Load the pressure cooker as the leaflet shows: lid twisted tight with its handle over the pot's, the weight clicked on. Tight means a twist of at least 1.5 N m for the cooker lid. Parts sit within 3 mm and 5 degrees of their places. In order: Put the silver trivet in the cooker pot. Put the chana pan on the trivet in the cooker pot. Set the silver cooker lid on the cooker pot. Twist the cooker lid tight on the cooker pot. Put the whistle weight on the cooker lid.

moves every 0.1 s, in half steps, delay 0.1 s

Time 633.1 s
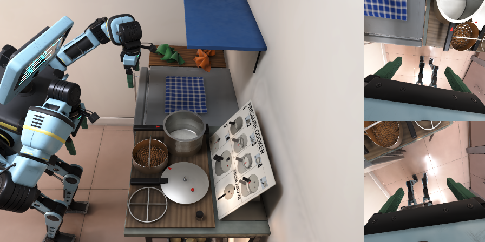C546 R424697411500600500491500400110e398678348 L461692496500600500491500400110e421669553

hold
B504502502
B516506508
B530511515
B543516522
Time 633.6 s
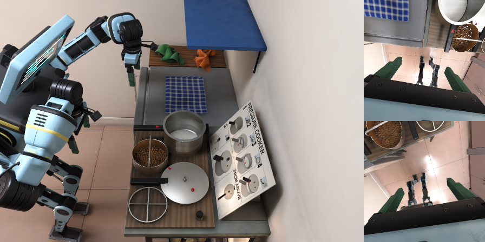C546 R430697414501600500493500400110e408678351 L466691500501600500493500400110e425669557

B550520525
B551520526
B547518524
B539515520
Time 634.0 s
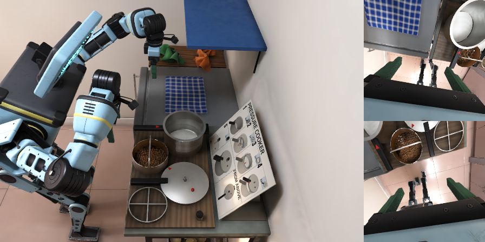C546 R457697430500600500501500400110e438678364 L487692518500600500501500400110e440669571

B526510514
B511504506
hold
hold
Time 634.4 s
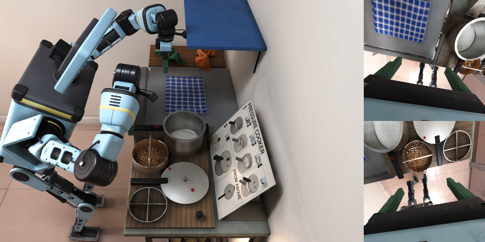C546 R466697435500600500504500400110e448678369 L493692524500600500503500400110e445669575

hold
hold
hold
hold
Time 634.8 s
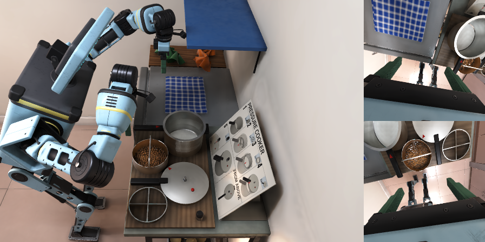C546 R465697435500600500503500400110e448678369 L492692523500600500503500400110e444669575

hold
hold
hold
R506514490500506500460e489500485
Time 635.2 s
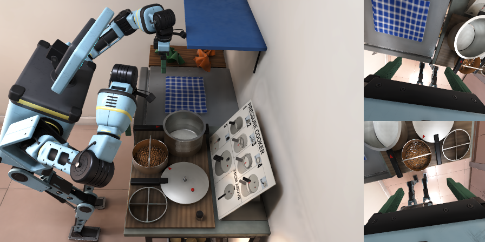C546 R465697435500600500504500400110e448678369 L492692523500600500503500400110e444669575

R511530475500512500460e476498470
R517546458500518500460e464502454
R524560445500526500460e464518447
R525572435500530500474e466538446
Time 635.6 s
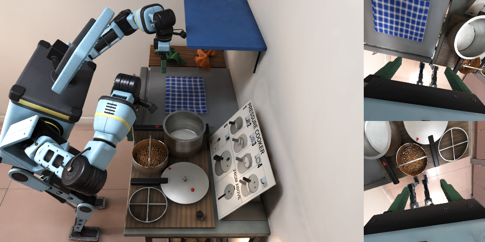C546 R468707426500600500490500401064e441680360 L492692523500600500503500400110e444669575

R527578431500530500500e467548447
R529578430500530500500e466550450
R529578430500532500500e464546454
R524582430500532500500
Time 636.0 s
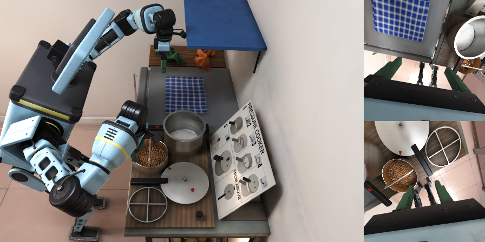C546 R474722413500600500470500405053e436688352 L492692523500600500503500400110e444670575

R525582432499532498500
R528578433499532498500
R529576435500530500500
R526572437500530500500
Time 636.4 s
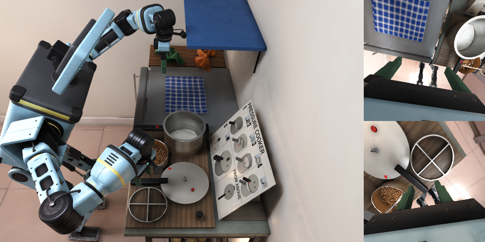C546 R480739398500600500448500415053e428698344 L492692523500600500503500400110e445670575

R522564441500528500500
R518548455499520498500e481512488
R511532471499514498500
R505516485
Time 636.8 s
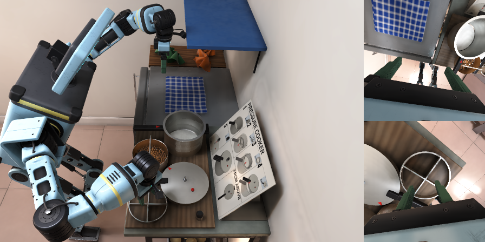C546 R484752387500600500433500426053e423703340 L492692523500600500503500400110e445670575

hold
hold
hold
hold
R498518501
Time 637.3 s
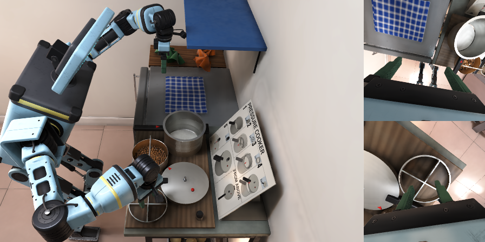C546 R484753386500600500432500427053e423704340 L492692523500600500503500400110e444669575

R497538502
R497546502
R498538504
R498522501
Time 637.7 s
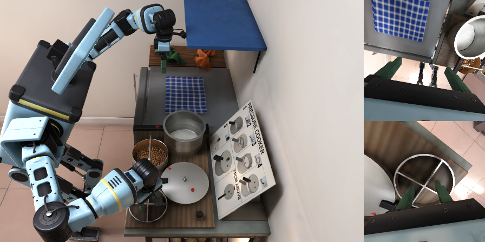C546 R484761386500600500432500427053e422706339 L492692523500600500503500400110e444669575

R500508500
hold
hold
R500500500500500500460
R500500500500500500460
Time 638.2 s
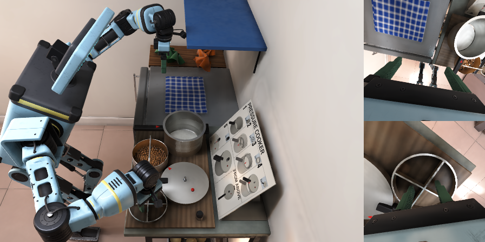C546 R484763386500600500432500427053e422707339 L492692523500600500503500400110e444669575

R500500500500500500460
R500500500500500500463
hold
hold
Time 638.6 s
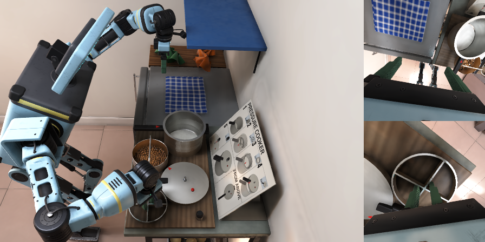C546 R484763386500600500432500427025e422707339 L492692523500600500503500400110e444669575

R500496500
R500482500
R500462500
R500434504
R503412510e510470506
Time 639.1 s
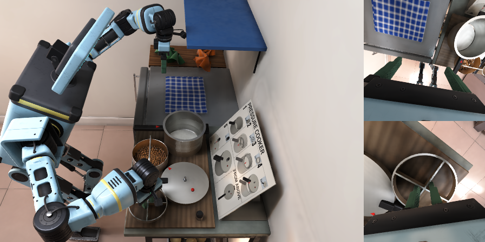C546 R484757386500600500432500427024e423705339 L492692523500600500503500400110e445669575

R509400520e522460517
R516402535
R523412556
R531426574
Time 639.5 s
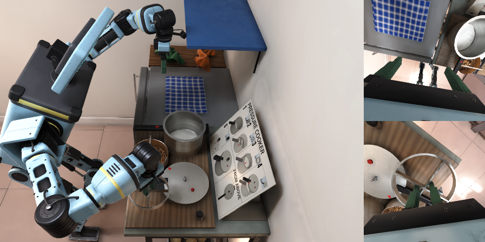C546 R485739391500600500432500427024e427698343 L492692523500600500503500400110e445670575

R537450587
R541468594
R544484599e565474573
R543494602e561478578
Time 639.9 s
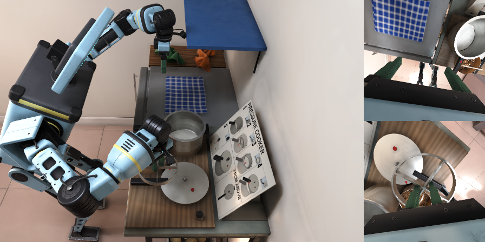C546 R493726409500600500432500427024e442691355 L492692523500600500503500400110e444669575

R542498605e557482583
R540500601e552488586
R539498600e546492587
R539500600e541490594
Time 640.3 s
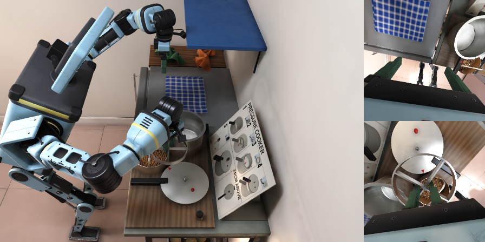C546 R503726431500600500432499427024e454687374 L492692523500600500503500400110e444669575

R542500600
R541500603
R538498598
R534502587
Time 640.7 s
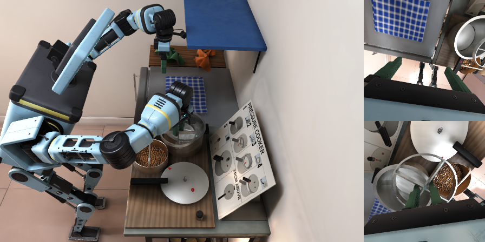C546 R513726456499600500432499427024e464686402 L492692523500600500503500400110e445670575

R527500563
R520500542
R511500519
hold
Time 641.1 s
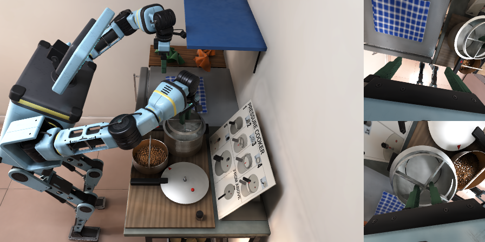C546 R518726468500600500432500427024e465686414 L492692524500600500503500400110e445670575

hold
hold
R497520499
R497544499
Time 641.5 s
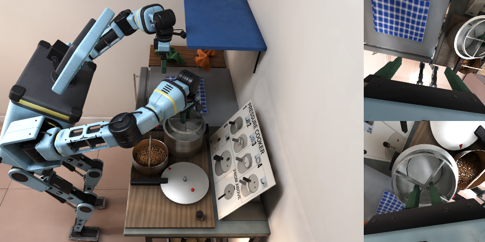C546 R518726469500600500432500427024e465686415 L492692523500600500503500400110e445670575

R499574498
R502594499
R500606500
R499602498
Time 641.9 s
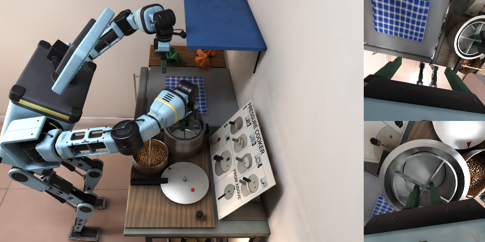C546 R518744469500600500432500427024e467697411 L492692523500600500503500400110e445670575

R497580499
R500554500
R500524500
R500508500
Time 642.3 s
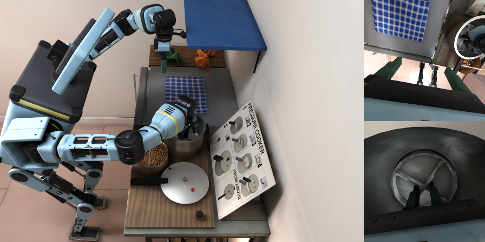C546 R518759469500600500432500427024e468703410 L492692523500600500503500400110e445670575

hold
hold
R499506503
R499512503
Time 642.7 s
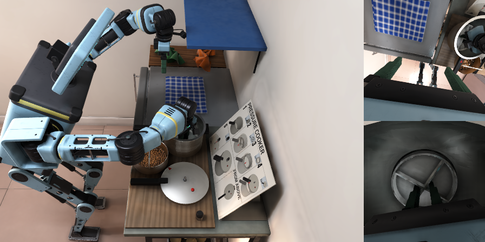C546 R518760469500600500432500427024e468703410 L492692523500600500503500400110e445670575

R498510501
R500502500
hold
hold
R500500500500502500522
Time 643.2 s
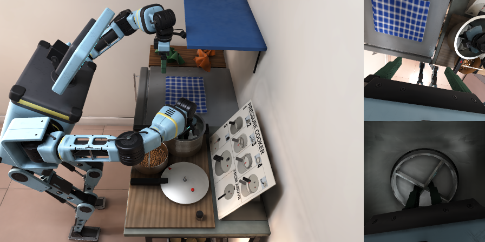C546 R518762469500600500432500427024e468704410 L492692523500600500503500400110e445670575

hold
hold
hold
R500498500
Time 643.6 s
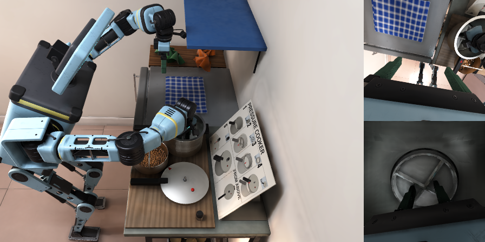C546 R518762469500600500431500428046e468704410 L492692523500600500503500400110e445670575

R500482500
R500462500
R500436500
R500414500500500500494e494452506
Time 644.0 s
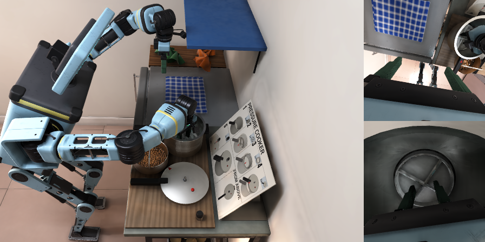C546 R518754469500600500431500427046e467700410 L492692523500600500503500400110e445670575

R499402498500506500500e492444509
R495404496500514500500
R479416487500524500500
R461436472498532501500
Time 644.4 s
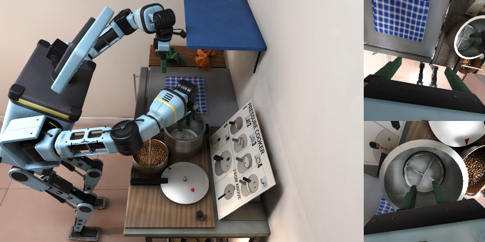C546 R517735468500600500426500433040e466691411 L492692523500600500503500400110e444669575

R445452458500536500500
R434470450501536502500
R430486446501536502500
R430498446500536500500e474488418
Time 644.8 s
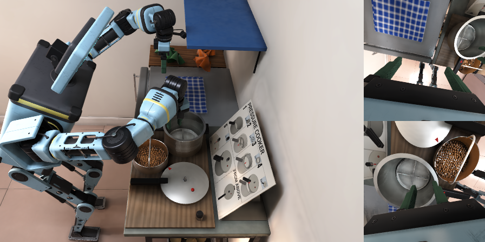C546 R502726458501600500409501458040e462685393 L492692523500600500503500400110e444669575

R430504446500536500500
R430508446499536503500
R433516449499534503500
R441528453501532502500
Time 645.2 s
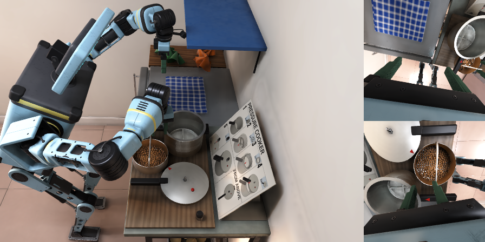C546 R489727447501600500402501480040e457684380 L492692523500600500503500400110e444670575

R460532470501524502500
R480528486501516502500
R493516495
R497506499
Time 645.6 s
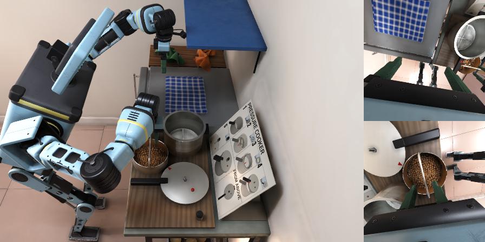C546 R481733442500600501400500496040e452687370 L492692523500600500503500400110e445670575

hold
hold
R502522499
R502546499e503514498
R502554499
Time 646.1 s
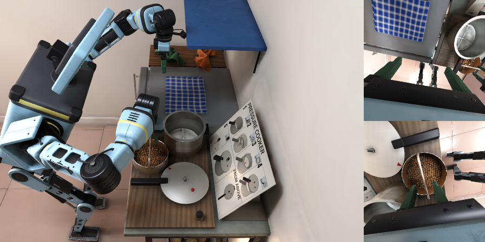C546 R481736442500600500400500496040e453688370 L492692523500600500503500400110e444669575

R500548500
R499530498
hold
R500500500
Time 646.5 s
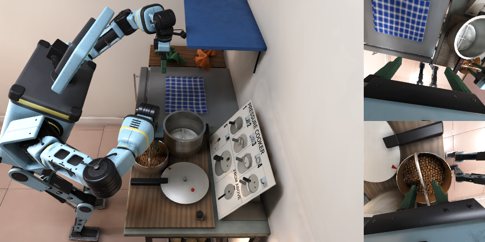C546 R481745442500600500400500496040e453691370 L492692523500600500503500400110e444669575

hold
R500500500498500501460
hold
hold
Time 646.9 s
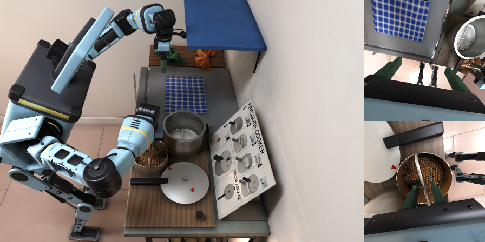C546 R481745442500600500400500496019e453691370 L492692523500600500503500400110e444669575

hold
hold
hold
R500496500
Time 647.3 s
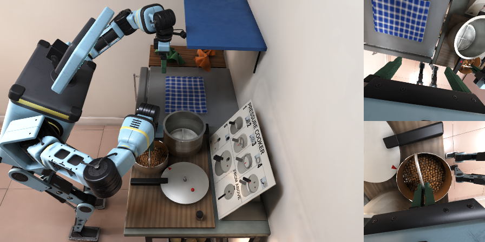C546 R481745442500600500400500496005e453691370 L492692523500600500503500400110e444669575

R500484500
R503464501
R501436502
R500414500
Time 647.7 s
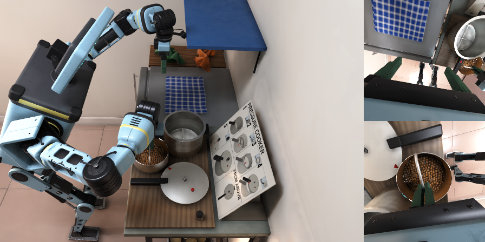C546 R482737441499600500400499496005e453688370 L492692523500600500503500400110e444669575

R501400497e489452509
R501396497e485450511
R500394500e488452516
R503400505e493456525
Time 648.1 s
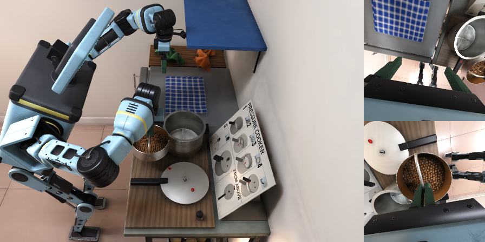C546 R482715441499600500400499496005e450678373 L492692523500600500503500400110e445670575

R528424525e507462544
R555456542
R573482555
R578504559
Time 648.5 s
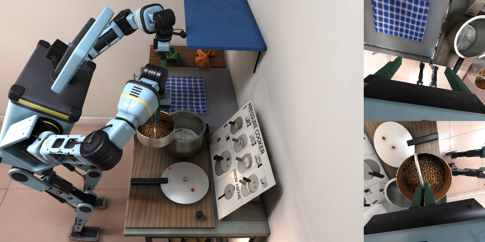C546 R492704449499600500400499496005e454673386 L492692523500600500503500400110e444669575

R580512562
R578512563
R577512562
R571512556
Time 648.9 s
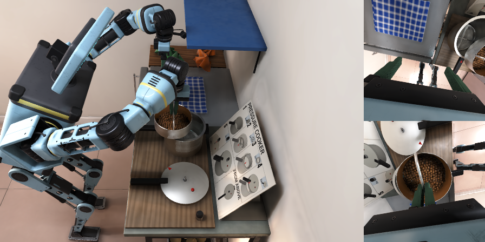C546 R507706461499600500400499496005e459674402 L492692523500600500503500400110e444669575

R554510541
R534508527
R516504512
hold
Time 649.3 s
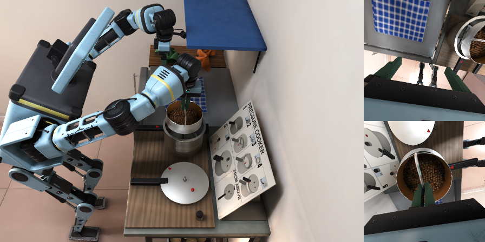C546 R517708469499600500400499496005e461676422 L492692524500600500503500400110e444669575

hold
hold
hold
hold
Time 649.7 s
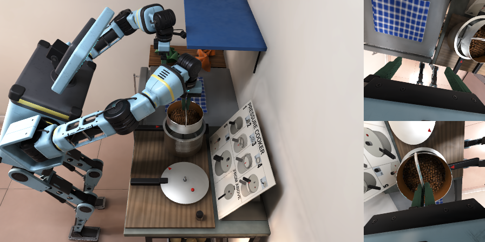C546 R517708469500600500400500496005e461676422 L492692523500600500503500400110e444669575

R502518499
R502542499
R500568500
R500582500
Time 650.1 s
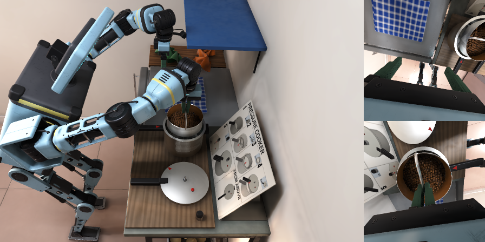C546 R517716469500600500400500496005e463680418 L492692523500600500503500400110e444669575

R500588500
R500586500500502500500
R500570500e506526483
R501546497
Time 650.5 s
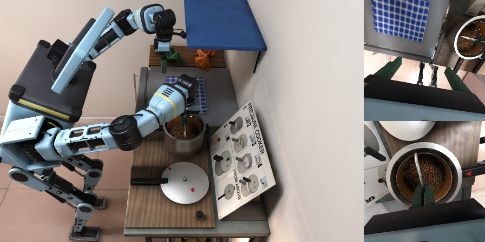C546 R517735469500600500400500497005e465689413 L492692523500600500503500400110e444669575

R499522498
hold
hold
hold
hold
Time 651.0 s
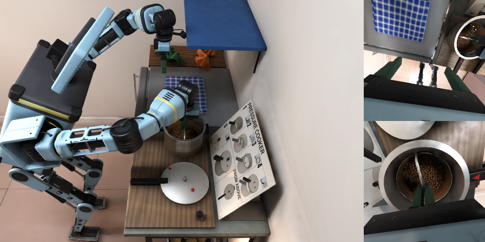C546 R517738469500600500400500497005e466690412 L492692523500600500503500400110e444669575

R501504502
R502510503
R501508502
hold
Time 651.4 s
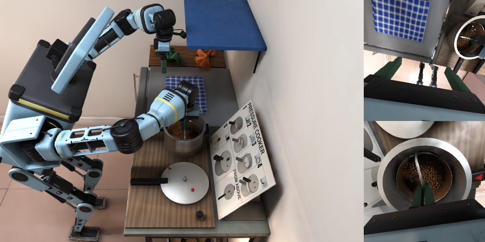C546 R518739469500600500400500497005e466690412 L492692523500600500503500400110e444669575

R499500498502500499500
hold
hold
hold
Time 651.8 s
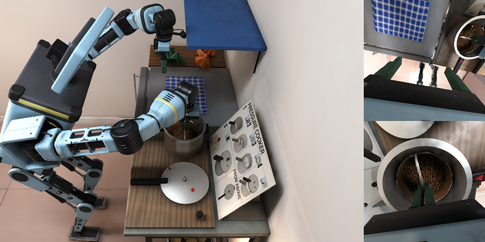C546 R518739469500600500400500497005e466691412 L492692523500600500503500400110e444669575

hold
hold
R500500500500500500529
hold
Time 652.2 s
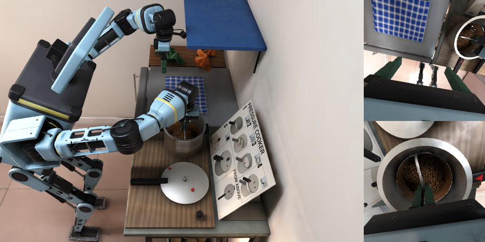C546 R518739469500600500400500497014e466691412 L492692523500600500503500400110e444669575

hold
hold
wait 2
R500490500
R500474500
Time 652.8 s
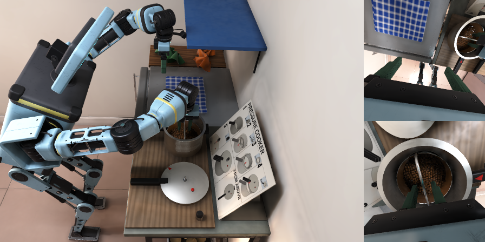C546 R518739469500600500400500497034e466690412 L492692523500600500503500400110e444669575

R500452493
R499432478
R499436450
R500458419
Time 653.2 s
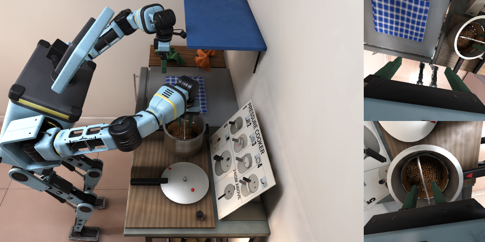C546 R518730467500600500400500497034e465686411 L492692524500600500503500400110e444669575

R504486399
R506504390
R506516390
R506524395
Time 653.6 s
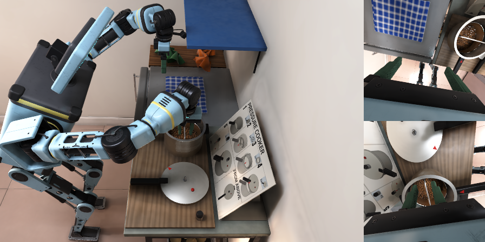C546 R518725446500600500400500497034e462684395 L492692523500600500503500400110e444669575

R507532397
R506540399500498500500e478518434
R505552409
R503564429
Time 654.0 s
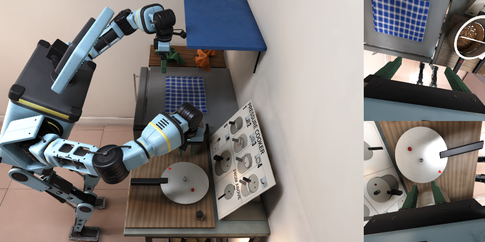C546 R519732424500600500400500496034e457689379 L492692523500600500503500400110e444669575

R502564455
R501554481
R500534496
hold
